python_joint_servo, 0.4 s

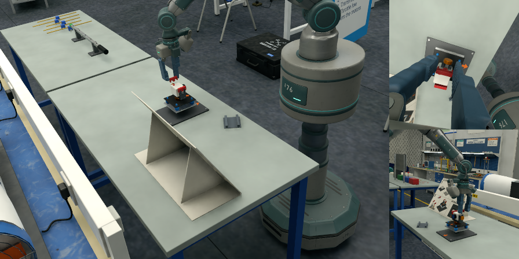R joints 31 43 90 0 47 -122, 552 -316 158, 0 1 -100, -100 0 0, 35. Torso joints 262. Base. Camera 1262 1044 915, -41 -72 -56, -83 55 -9
arm.servo_j([0.547, 0.757, 1.567, 0.006, 0.821, -2.124])
arm.gripper.move(0.035)
torso.move(0.262)
base.move(0.000, 0.000, 0.000)

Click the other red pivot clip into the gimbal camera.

arm.servo_j([0.549, 0.763, 1.569, 0.006, 0.813, -2.127])
arm.gripper.move(0.026)
